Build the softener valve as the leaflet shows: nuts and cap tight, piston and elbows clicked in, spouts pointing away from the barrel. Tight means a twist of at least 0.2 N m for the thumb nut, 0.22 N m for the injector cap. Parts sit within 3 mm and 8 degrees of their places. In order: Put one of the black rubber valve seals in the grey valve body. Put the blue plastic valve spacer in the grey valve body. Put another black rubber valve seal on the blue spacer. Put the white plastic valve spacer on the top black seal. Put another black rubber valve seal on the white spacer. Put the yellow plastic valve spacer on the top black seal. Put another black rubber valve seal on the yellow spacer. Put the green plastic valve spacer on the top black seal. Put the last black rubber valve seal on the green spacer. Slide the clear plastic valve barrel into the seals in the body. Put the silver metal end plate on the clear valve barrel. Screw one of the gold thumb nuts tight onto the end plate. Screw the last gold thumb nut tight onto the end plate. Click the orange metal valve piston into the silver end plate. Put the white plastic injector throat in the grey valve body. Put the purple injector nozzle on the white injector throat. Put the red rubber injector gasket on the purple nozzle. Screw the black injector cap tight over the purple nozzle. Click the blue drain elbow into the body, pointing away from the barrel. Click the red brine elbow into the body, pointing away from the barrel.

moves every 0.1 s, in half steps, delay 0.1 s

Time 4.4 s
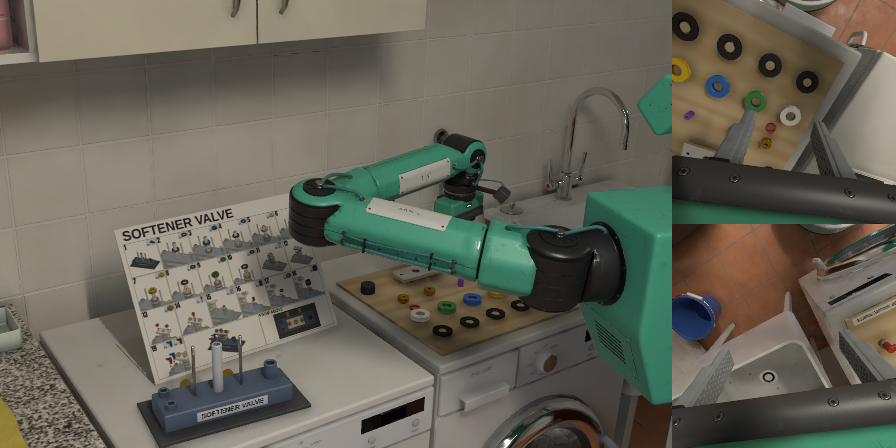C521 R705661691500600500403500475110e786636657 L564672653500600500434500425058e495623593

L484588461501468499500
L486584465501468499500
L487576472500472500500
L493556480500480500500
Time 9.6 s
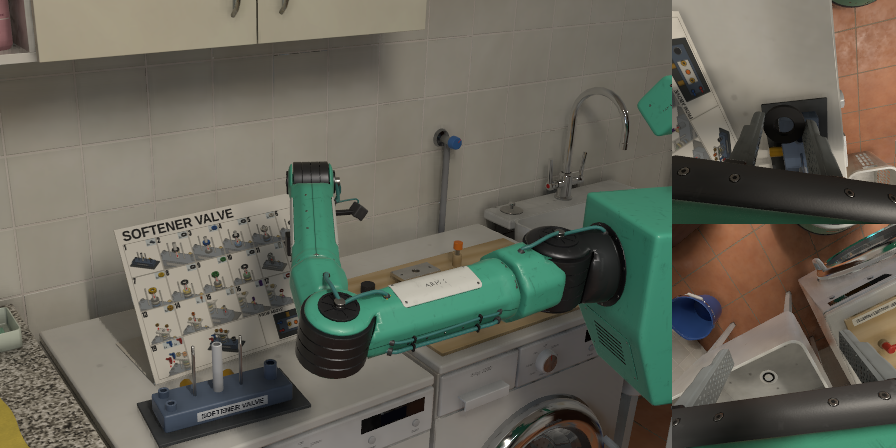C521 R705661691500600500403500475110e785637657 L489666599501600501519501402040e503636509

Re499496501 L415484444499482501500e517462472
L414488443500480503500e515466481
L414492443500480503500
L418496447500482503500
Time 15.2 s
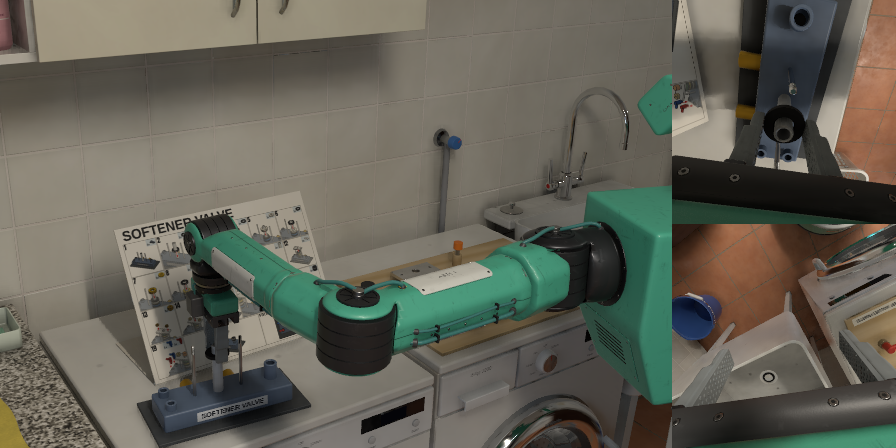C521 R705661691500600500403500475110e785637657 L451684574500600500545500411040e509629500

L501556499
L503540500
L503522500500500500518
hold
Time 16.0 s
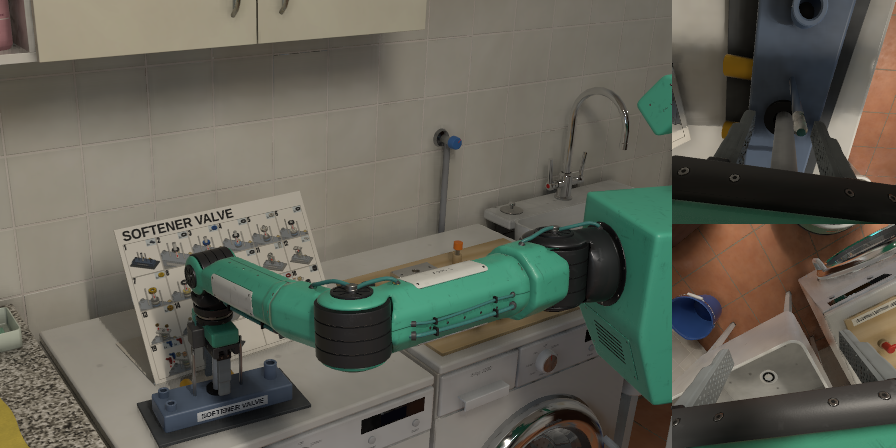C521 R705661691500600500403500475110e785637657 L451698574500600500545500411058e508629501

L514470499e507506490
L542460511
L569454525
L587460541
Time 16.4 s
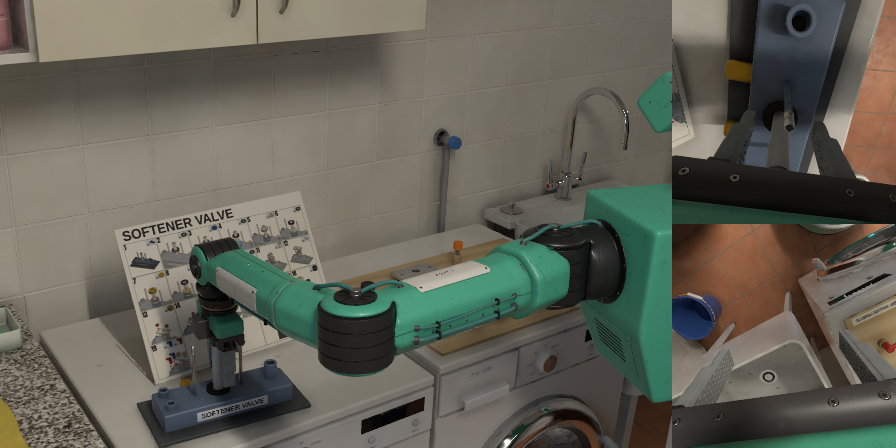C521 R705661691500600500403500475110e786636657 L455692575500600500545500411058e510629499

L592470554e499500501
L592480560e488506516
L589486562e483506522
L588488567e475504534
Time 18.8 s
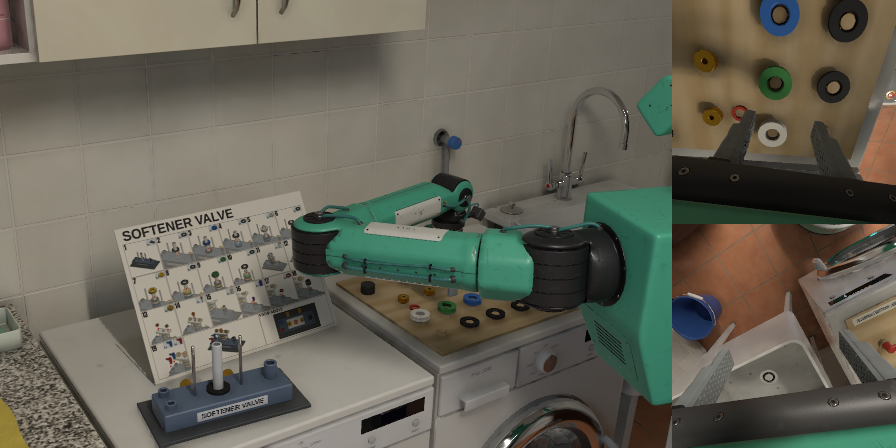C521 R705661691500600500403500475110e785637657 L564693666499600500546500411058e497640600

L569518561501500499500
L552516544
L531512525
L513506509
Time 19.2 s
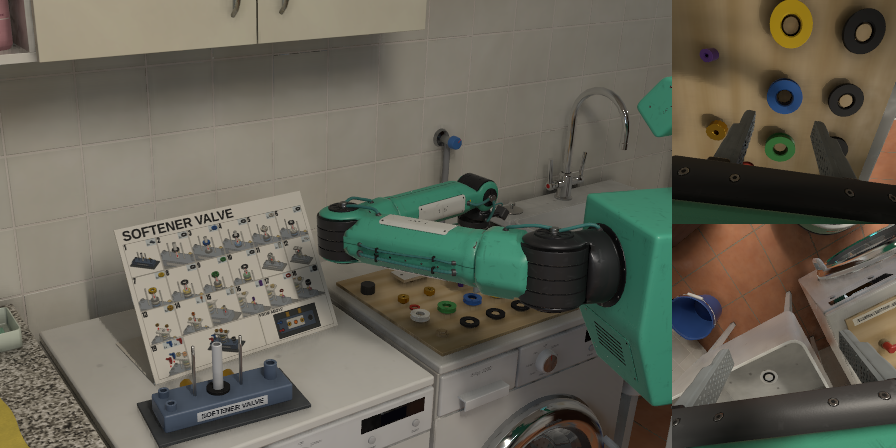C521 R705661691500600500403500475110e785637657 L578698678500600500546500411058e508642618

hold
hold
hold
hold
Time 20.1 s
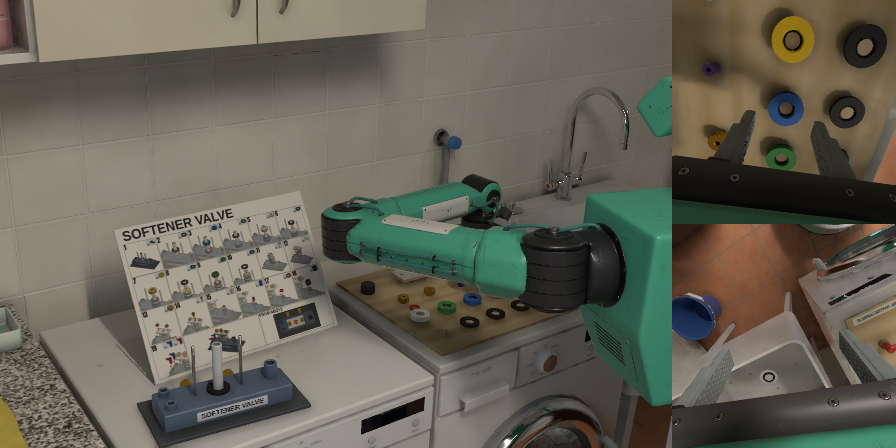C521 R705661691500600500403500475110e785637657 L580699681500600500546500411058e509643619

hold
hold
L503508497
L506518497
L504530498
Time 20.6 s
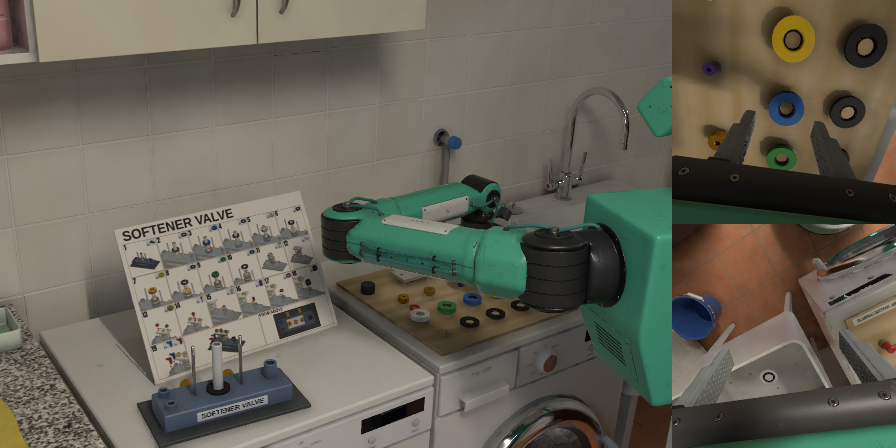C521 R705661691500600500403500475110e785637657 L580700680500600500546500411058e509643619

L503536500
L501530499
L500518497
L498506496500500500500
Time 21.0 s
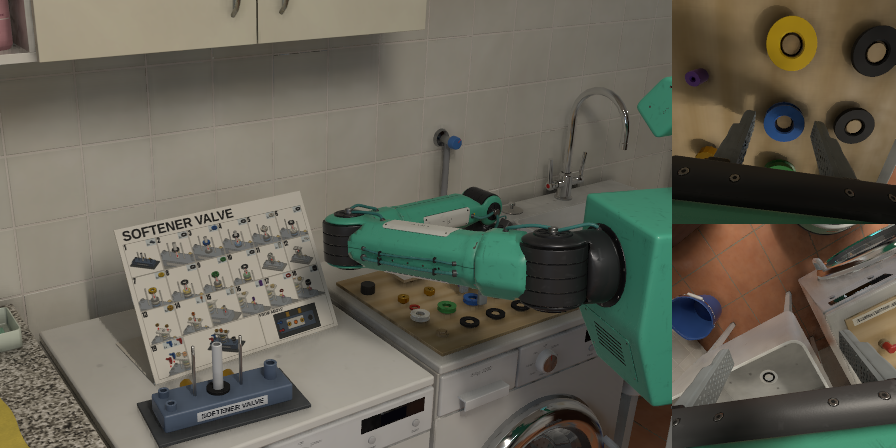C521 R705661691500600500403500475110e785637657 L581707681500600500546500411058e510646620

hold
L499498499500500500471
hold
hold
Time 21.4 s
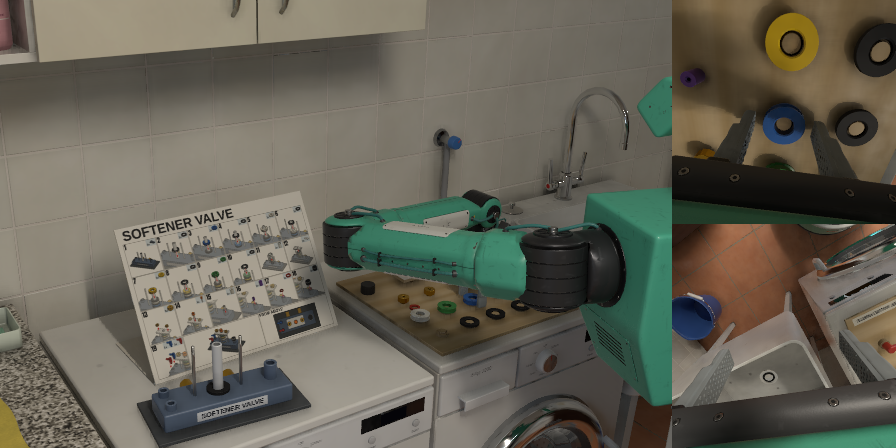C521 R705661691500600500403500475110e785637657 L581708680500600500546500411058e510647620

hold
L500496497
L500484497
L495468493
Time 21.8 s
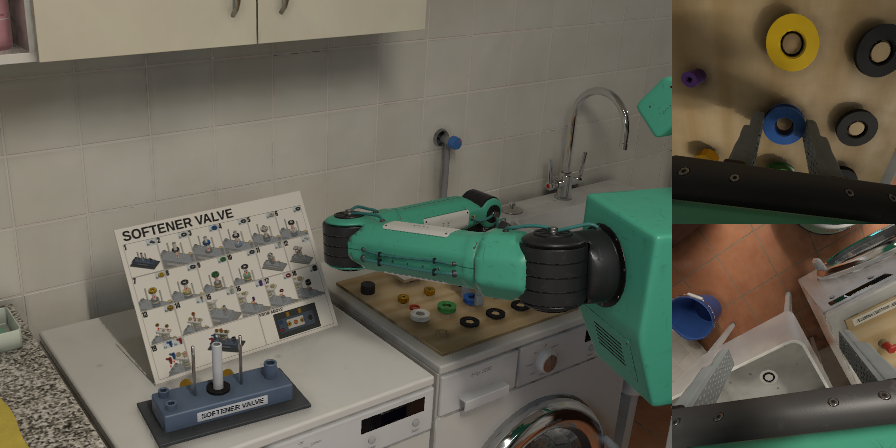C521 R705661691500600500403500475110e785637657 L581708680500600500546500411041e510647620

L479448481
L460432466
L445430453
L435438444
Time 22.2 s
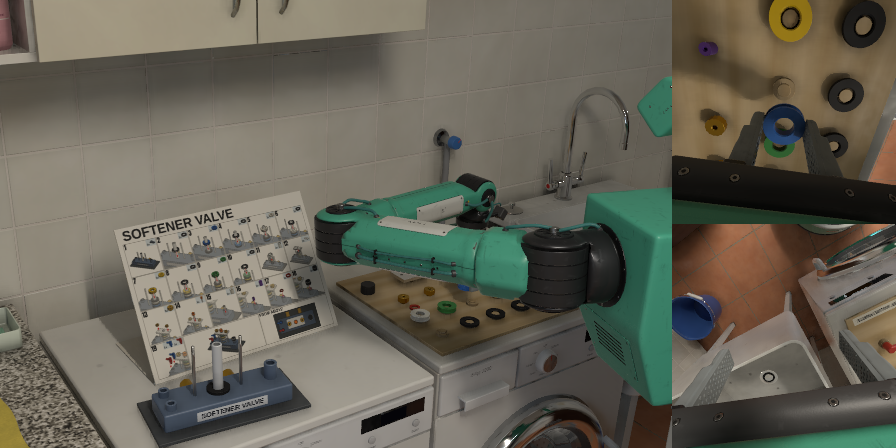C521 R705661691500600500403500475110e785637657 L575695676500600501546501411041e506642615

L429446438e455470419
L426450435
L425456434
L422462434
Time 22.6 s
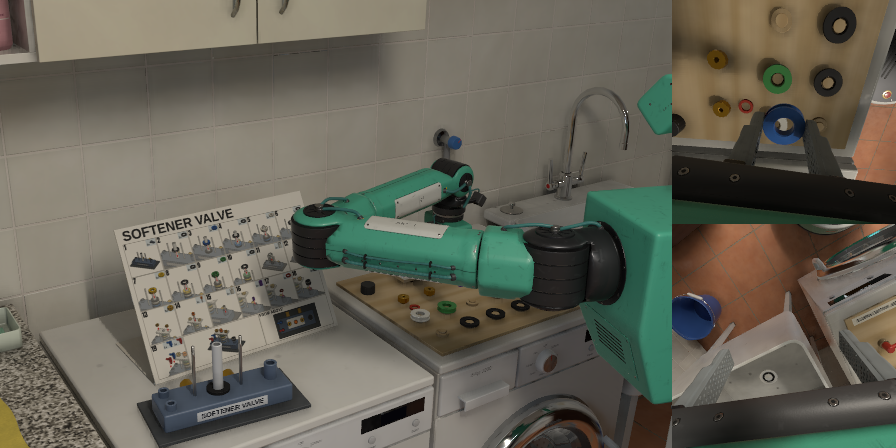C521 R705661691500600500403500475110e786637657 L559684663500600501546501411041e496636597

L422464434
L423466433
L422470434
L422472434
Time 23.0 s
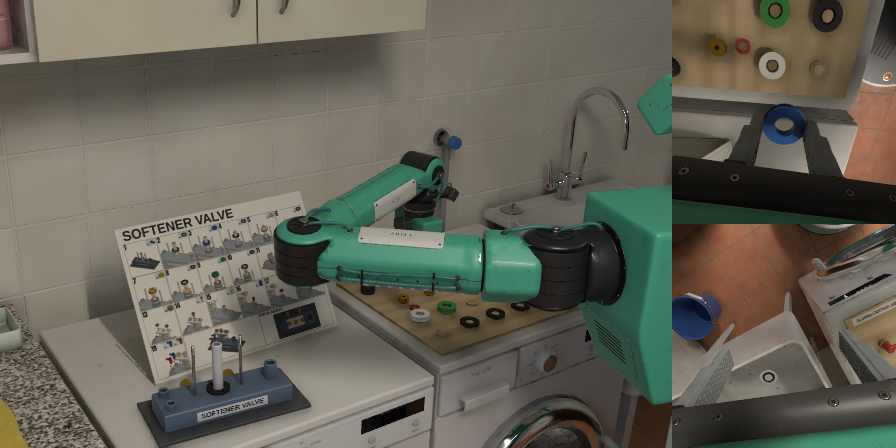C521 R705661691500600500403500475110e786637657 L542676649500600500546500411041e490633574

L420474433
L422474431
L422478431
L420478433
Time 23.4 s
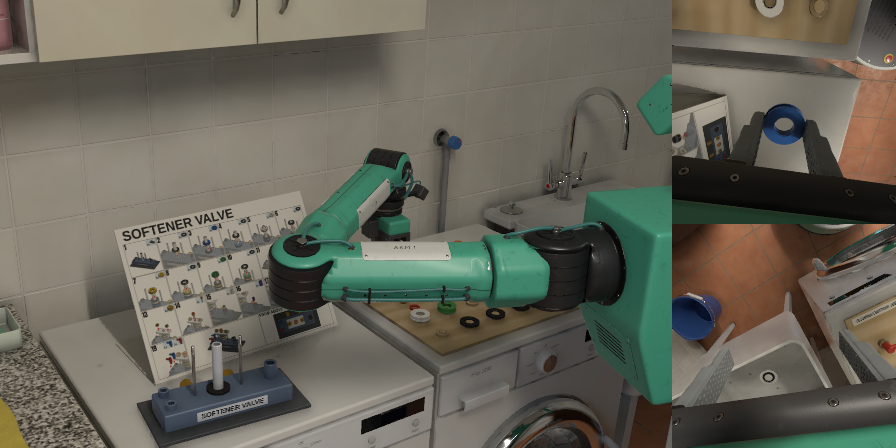C521 R705661691500600500403500475110e786637657 L524671634500600500546500411041e489632551

L420480433500500500500
L419482431
L420484430e522502423
L419484431e524506430
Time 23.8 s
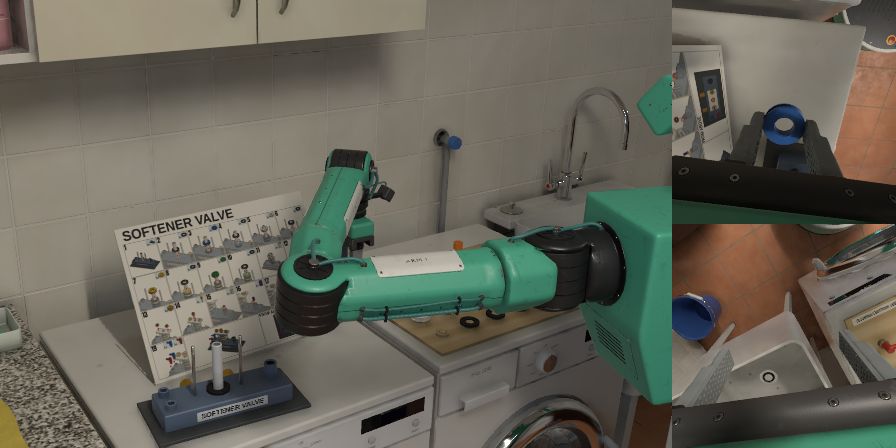C521 R705661691500600500403500475110e785637657 L506667619501600500546500411041e493631530

L419486431e524506438
L419488431e524504444
L419490431e525504449
L419492431e523504456
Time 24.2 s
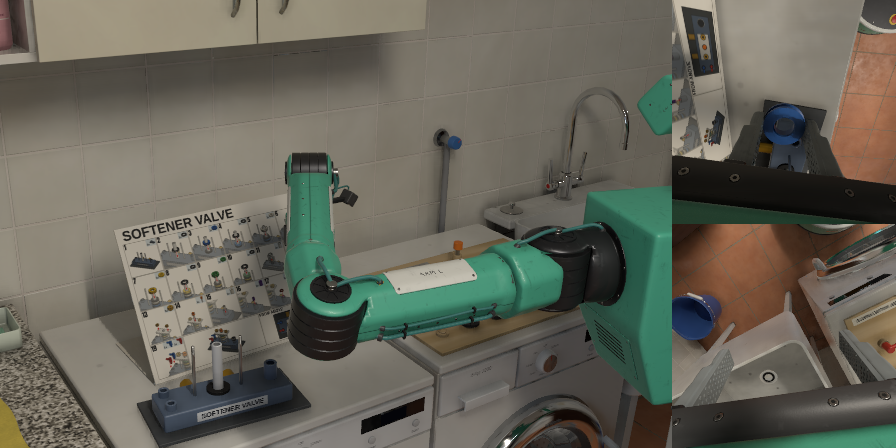C521 R705661691500600500403500475110e785637657 L490664606501600500546500411041e499632516

L419494431e521502462
L419494431e524492465
L419498431e521478468
L420502433500500503500e516484477
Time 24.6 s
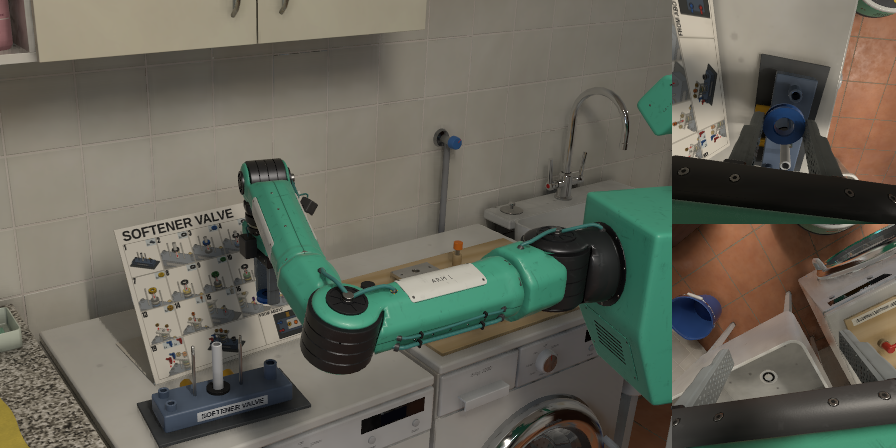C521 R705661691500600500403500475110e785637657 L470663590501600500546500411041e504632506

L423504436e513498480
L429508441
L448510456
L470508473
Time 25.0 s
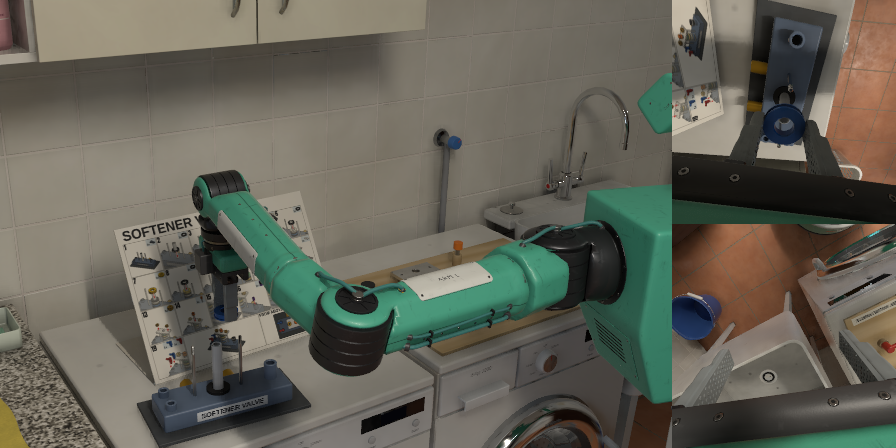C521 R705661691500600500403500475110e785636657 L455665577500600500546500411041e507630502

L487502488
L498498496
hold
hold
hold
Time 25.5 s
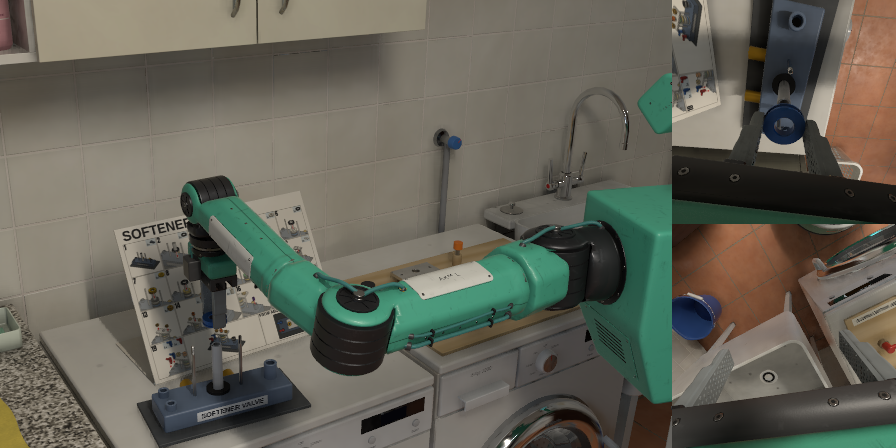C521 R705661691500600500403500475110e785636657 L451666574500600500546500411041e508630501

hold
L504498501
L506496500
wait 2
L503498500
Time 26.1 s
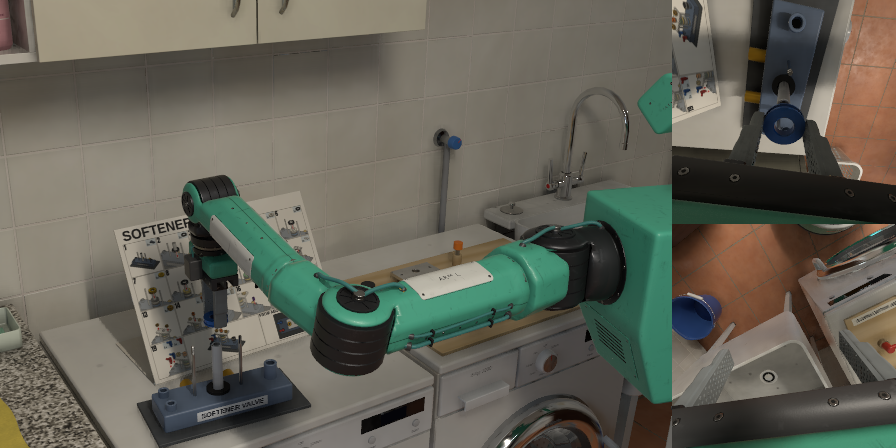C521 R705661691500600500403500475110e785636657 L451666574500600500546500411041e508629501

hold
L501504499
L501512499
L501526499
L501540499
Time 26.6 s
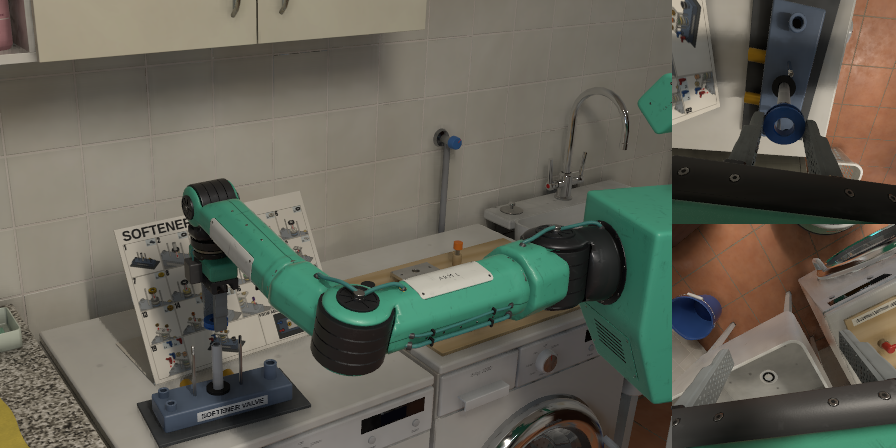C521 R705661691500600500403500475110e785636657 L451668574500600500546500411041e508629501

L501542499e501506499
L503532497
L504520498
L503512500
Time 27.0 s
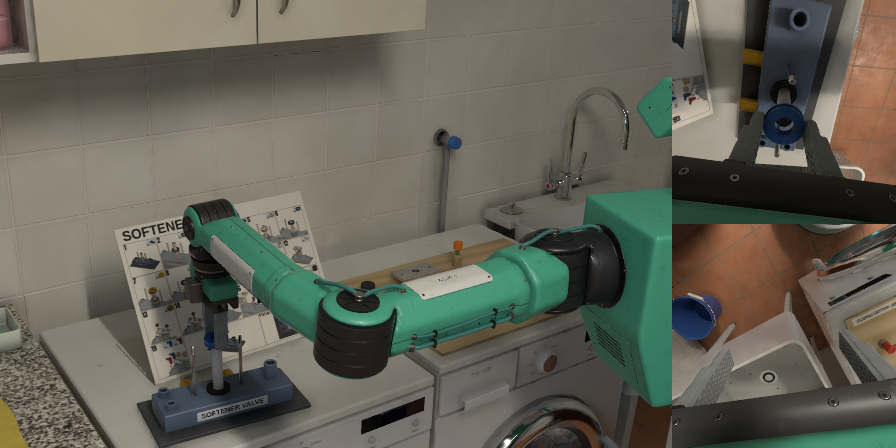C521 R705661691500600500403500475110e785638657 L451677574500600500546500411041e508630500

L501508499
hold
hold
hold
L503508500
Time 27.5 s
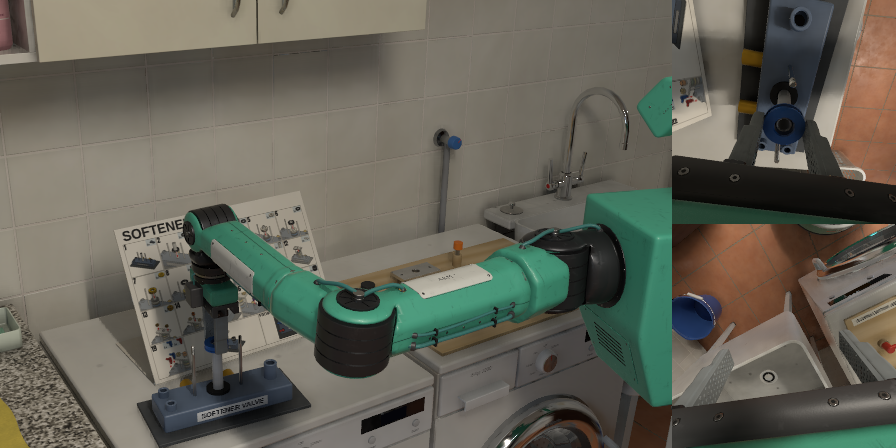C521 R705661691500600500403500475110e785637657 L451678574500600500546500411041e509630500

L503522500
L501542499
L501558499
Re500500500 L501562499e499508501
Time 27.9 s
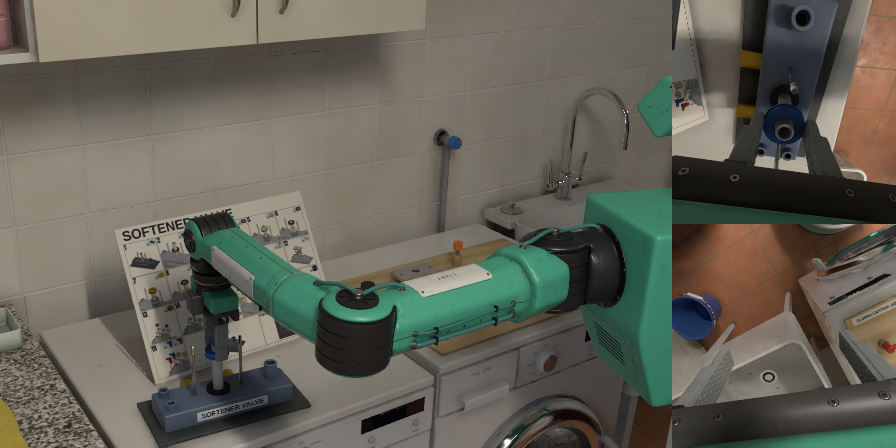C521 R705661691500600500403500475110e785637657 L451684574500600500546500411041e509630500

L503556500
L503540500
L503524497501500499517
hold
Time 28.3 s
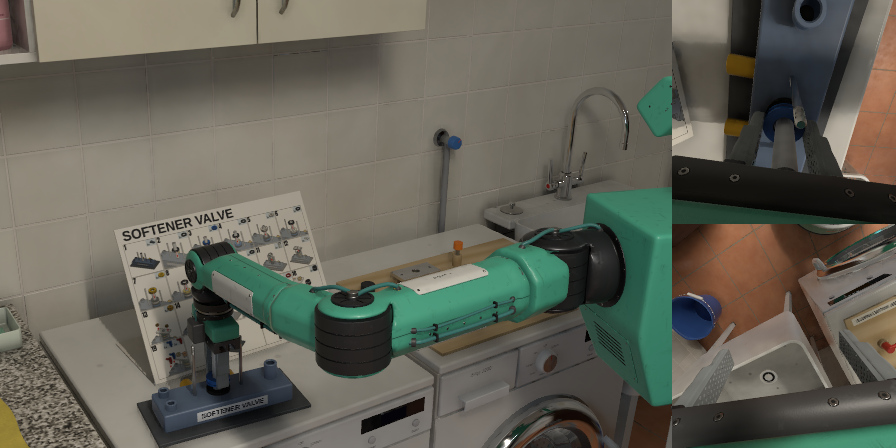C521 R705661691500600500403500475110e785637657 L451696574500600500546500411041e508631500

L501500499
hold
L503496500
L503484500
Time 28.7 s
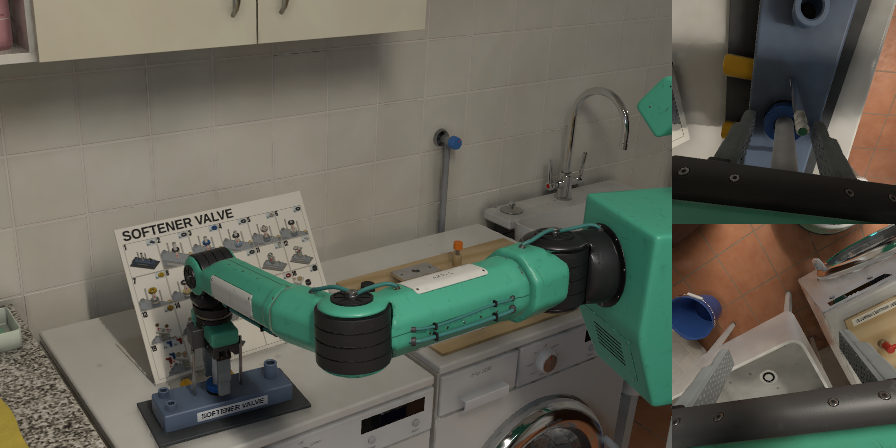C521 R705661691500600500403500475110e785637657 L451698574501600500546500411058e508631501

L509470502
L532458516
L557454533e504502493
L574462546e500508500
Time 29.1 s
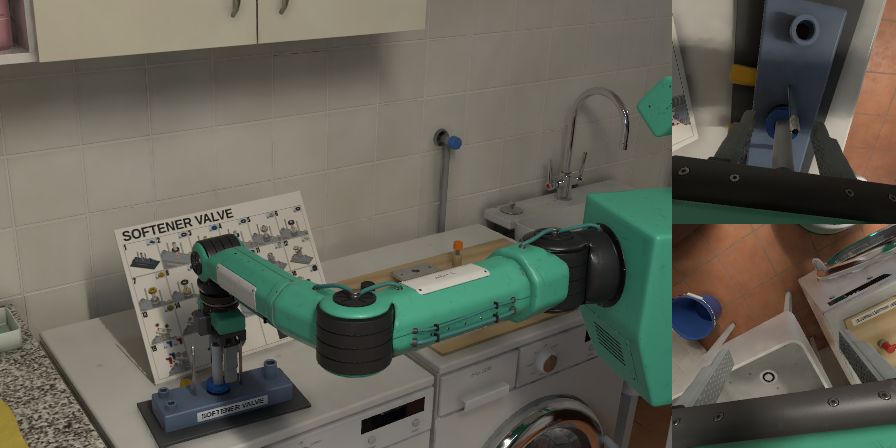C521 R705661691500600500403500475110e785637657 L455691577501600500546500411058e509630500

L585472553
L590484555
L592488557500500500500
L590492555e483504525
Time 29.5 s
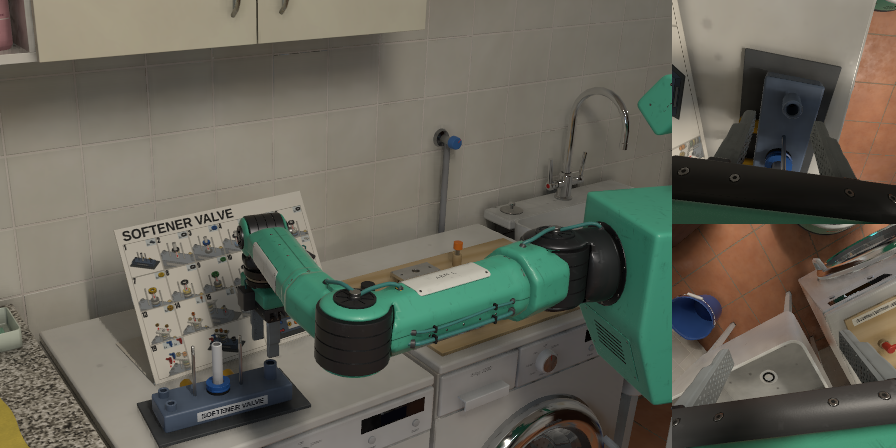C521 R705661691500600500403500475110e785637657 L474686589500600500546500411058e508630501

L590496555e479508532
L589498557e475504539
L590500555e472502545
L590502555e470504554
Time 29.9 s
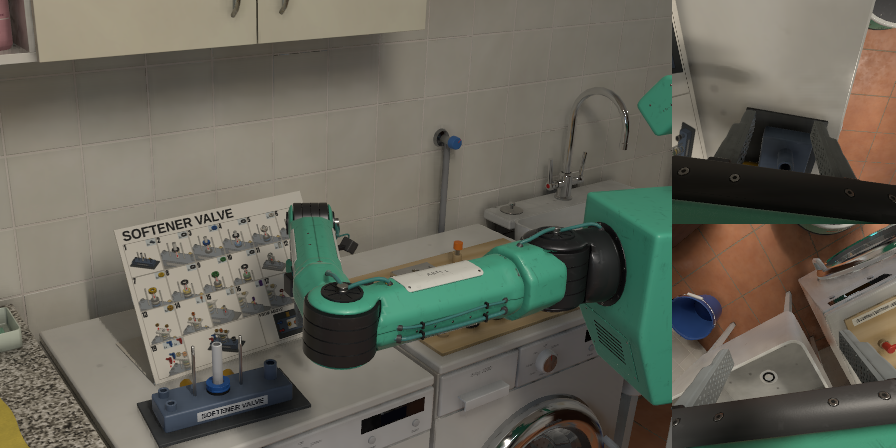C521 R705661691500600500403500475110e785637657 L493685601499600500546500411058e504631507

L589504554
L587506555
L587506555
L589508554499500499500
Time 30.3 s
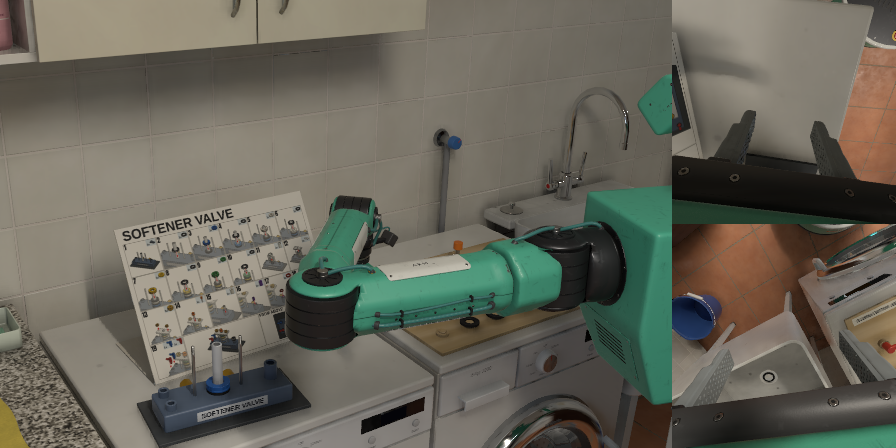C521 R705661691500600500403500475110e785637657 L512687614499600500546501411058e497631519

L589510554
L587510555
L587510555
L589512554
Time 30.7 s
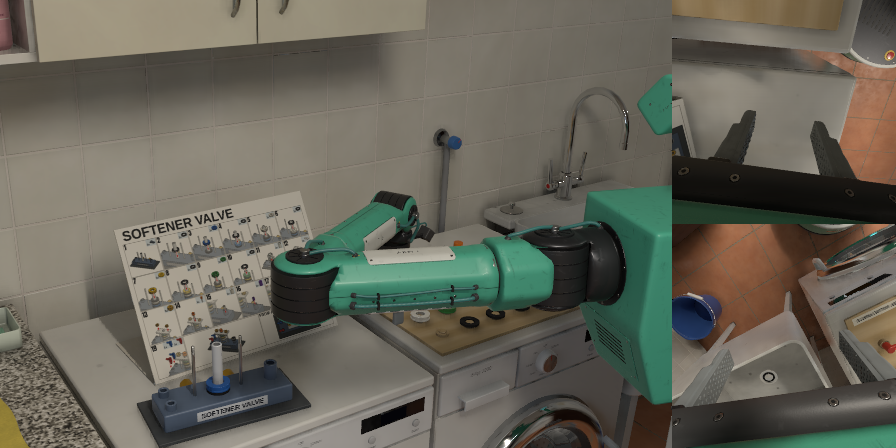C521 R705661691500600500403500475110e785637657 L529689625500600500546500411058e491633540

L587514555e491510619
L587516555e500506625
L587516555e509510624
L586518554
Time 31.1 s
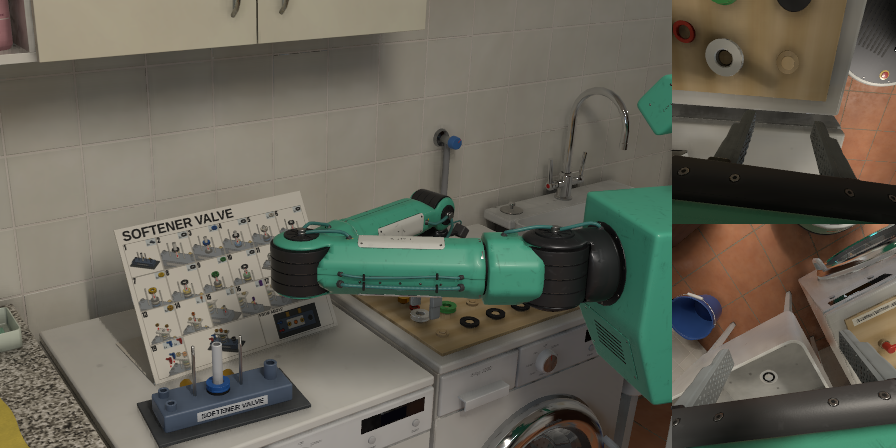C521 R705661691500600500403500475110e785637657 L551693639500600500546500411058e489635565

L585520553
L582522550
L573520548
L554516533
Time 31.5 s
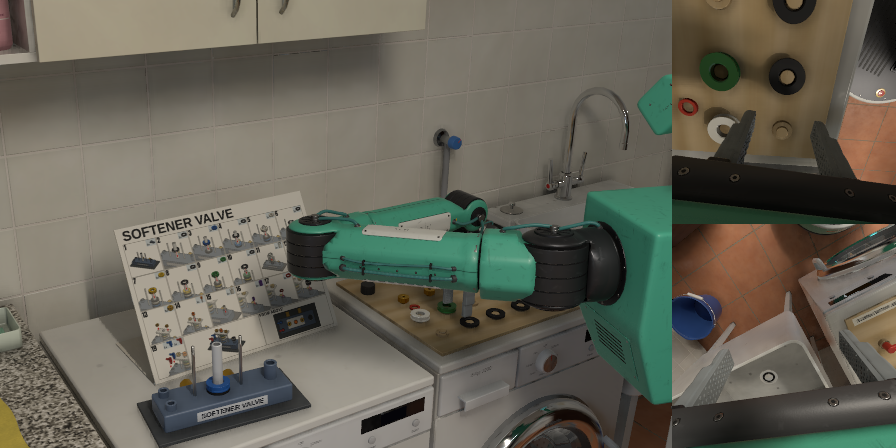C521 R705661691500600500403500475110e785637657 L569698651500600500546500411058e494639591

L532512518
L515506508
hold
hold
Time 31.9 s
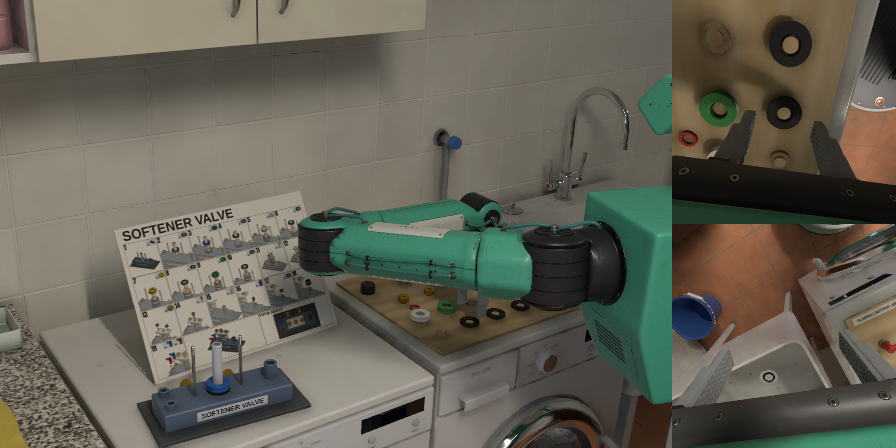C521 R705661691500600500403500475110e786637657 L576700655500600500546500411058e498641602

L500498497500500500500
hold
L500506497
L498516496
L498526496e501504501
L499532499
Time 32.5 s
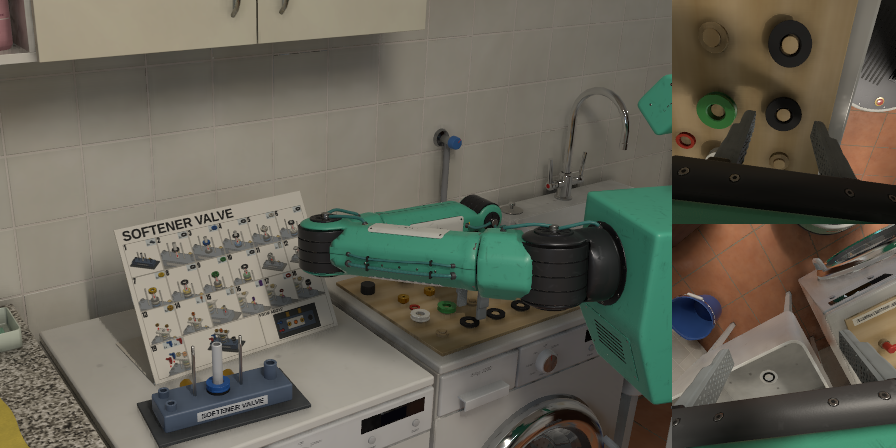C521 R705661691500600500403500475110e786637657 L576702655500600500546500411058e498642602

L500526500
L501516499
L500506497
hold
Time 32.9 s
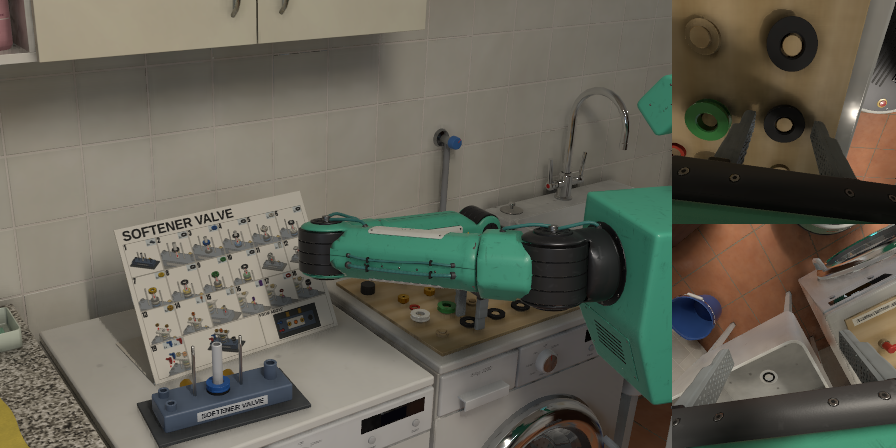C521 R705661691500600500403500475110e786637657 L576708655500600500546500411058e499644602

hold
L501498499500500500471
hold
hold
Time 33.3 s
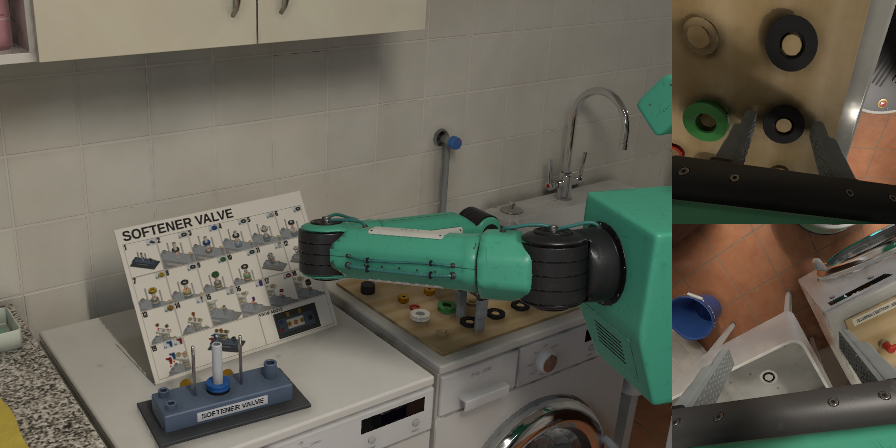C521 R705661691500600500403500475110e785637657 L576708655500600500546500411046e499644602

hold
L500496497
L497484497
L494468495
L478448483
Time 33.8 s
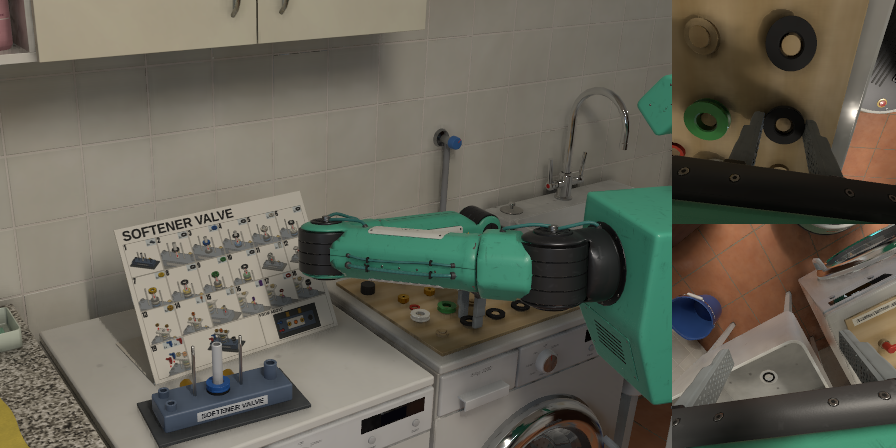C521 R705661691500600500403500475110e785637657 L576707655500600500546500411041e499643602

L458432469
L439428458
L427436450
L422444445
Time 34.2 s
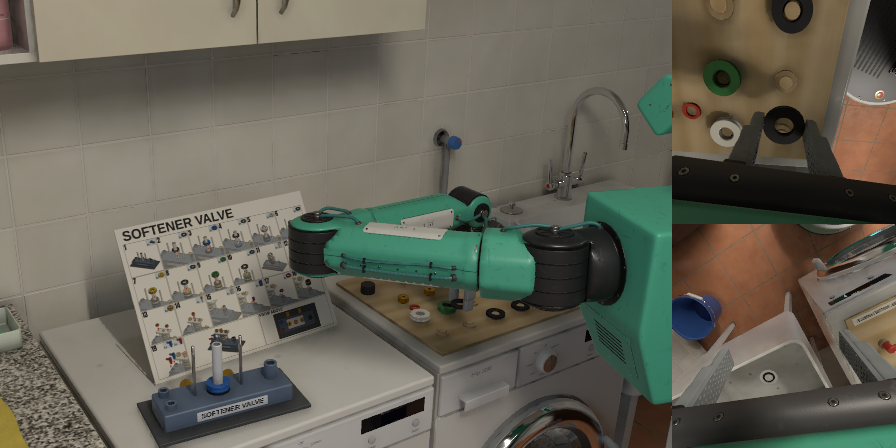C521 R705661691500600500403500475110e786637657 L567694649500600500546500411041e494637590

L420450446
L418456444
L417460443
L414464443
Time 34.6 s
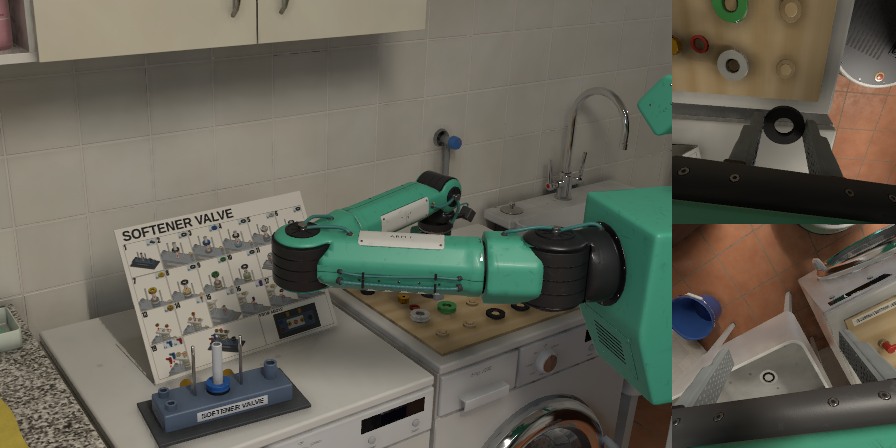C521 R705661691500600500403500475110e786637657 L552684639500600500546500411041e489633566

L412466442
L412470442
L412472442501500501500
L414472440
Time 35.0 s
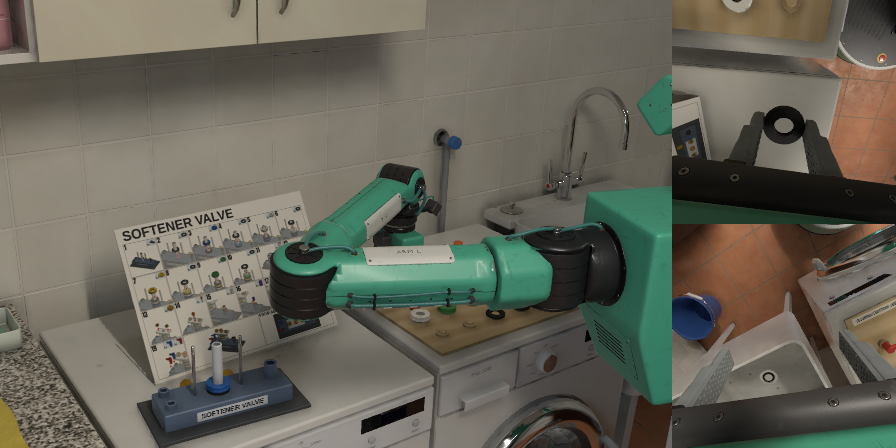C521 R705661691500600500403500475110e785637657 L532676627500600500546500411041e491632541

L414474440e526506418
Re500500500 L412476442e526508427
L410478442e528508434
L411480440e528506442
